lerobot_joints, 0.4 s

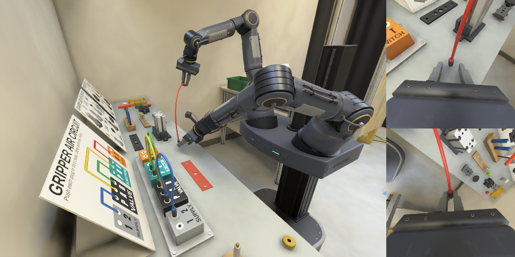R joints 31 0 25 102 136 -74 -39, 378 -413 287, 6 -38 -92, 67 -67 32, 12. L joints -15 74 32 92 48 -24 87, 488 -240 34, 42 -62 -66, -81 -58 3, 40. Torso joints 495. Base. Camera 772 477 468, -40 -81 -42, -89 45 -4
{"right_j1.pos": 31.5, "right_j2.pos": -0.3, "right_j3.pos": 25.4, "right_j4.pos": 101.9, "right_j5.pos": 136.1, "right_j6.pos": -73.8, "right_j7.pos": -38.8, "right_grip.pos": 11, "left_j1.pos": -15.1, "left_j2.pos": 74.0, "left_j3.pos": 32.1, "left_j4.pos": 91.5, "left_j5.pos": 47.5, "left_j6.pos": -23.8, "left_j7.pos": 87.3, "left_grip.pos": 37, "t1.pos": 494.8, "forward.pos": 0.0, "left.pos": 0.0, "turn_left.pos": 0.0}

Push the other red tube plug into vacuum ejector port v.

{"right_j1.pos": 31.5, "right_j2.pos": -0.3, "right_j3.pos": 25.4, "right_j4.pos": 101.9, "right_j5.pos": 136.1, "right_j6.pos": -73.8, "right_j7.pos": -38.8, "right_grip.pos": 0, "left_j1.pos": -16.6, "left_j2.pos": 74.4, "left_j3.pos": 31.1, "left_j4.pos": 89.2, "left_j5.pos": 49.6, "left_j6.pos": -22.6, "left_j7.pos": 86.2, "left_grip.pos": 37, "t1.pos": 494.8, "forward.pos": 0.0, "left.pos": -0.1, "turn_left.pos": 0.0}
